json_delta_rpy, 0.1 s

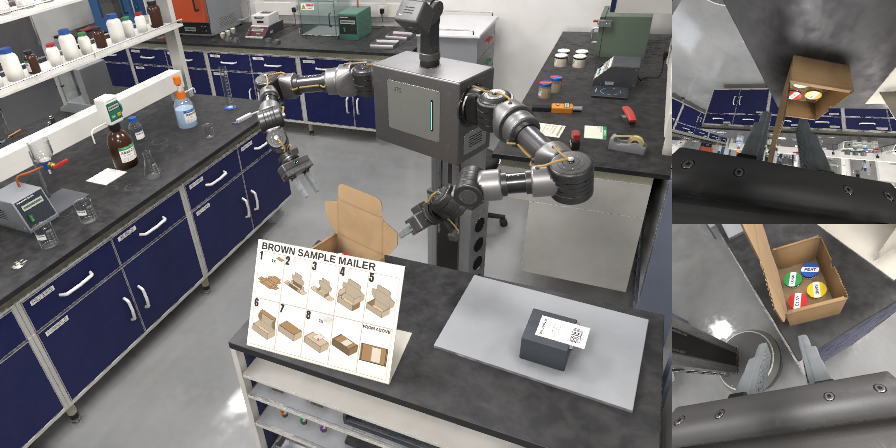R 423 -209 1078, 0 70 -71, 100 0 0, 36. L 401 202 1080, 7 -70 -71, 100 2 7, 32. Base. Camera 1415 1117 1995, -53 -65 -54, -73 68 -9

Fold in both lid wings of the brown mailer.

{"left": {"rotation": {"roll": 0.0, "pitch": 0.0, "yaw": 0.2}, "grip": 0.31}}
